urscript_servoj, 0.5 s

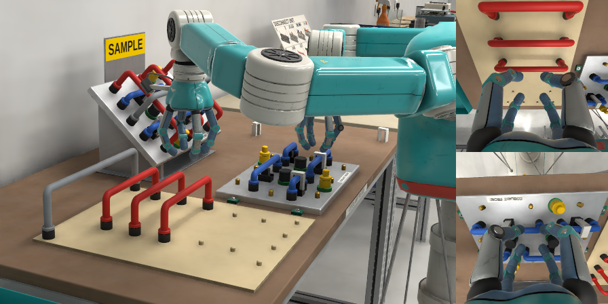R joints 87 22 -69 109 87 -94 60, 321 10 95, 1 0 -100, 72 69 1, 37, tips 0 -25 123, 25 0 123, 0 25 123, -25 0 123. L joints 69 71 -52 100 -87 100 -1, 469 348 146, 0 0 -100, 71 -70 0, 41, tips 0 27 123, 28 0 123, 0 -28 123, -28 0 123. Torso joints 427. Base. Camera -67 1396 477, 38 -88 -27, -91 -41 3
servoj([1.5163, 0.3768, -1.2076, 1.9075, 1.5265, -1.6452, 1.0509]) # right
rq_move(181) # right
set_thumb([0.000, -0.025, 0.123]) # right
set_index([0.025, 0.000, 0.123]) # right
set_middle([0.000, 0.025, 0.123]) # right
set_ring([-0.025, 0.000, 0.123]) # right
servoj([1.2058, 1.2350, -0.9054, 1.7395, -1.5241, 1.7404, -0.0186]) # left
rq_move(171) # left
set_thumb([0.000, 0.027, 0.123]) # left
set_index([0.028, 0.000, 0.123]) # left
set_middle([0.000, -0.028, 0.123]) # left
set_ring([-0.028, 0.000, 0.123]) # left
set_torso([0.427])
set_base([0.000, 0.000, 0.0000])

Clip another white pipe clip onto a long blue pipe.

servoj([1.4079, 0.7093, -1.1798, 2.2235, 1.5555, -1.6329, 1.0625]) # right
rq_move(174) # right
set_thumb([0.000, -0.027, 0.123]) # right
set_index([0.027, 0.000, 0.123]) # right
set_middle([0.000, 0.027, 0.123]) # right
set_ring([-0.026, 0.000, 0.123]) # right
servoj([1.2042, 1.2345, -0.9064, 1.7407, -1.5259, 1.7389, -0.0179]) # left
set_torso([0.428])
set_base([0.000, 0.000, 0.0001])
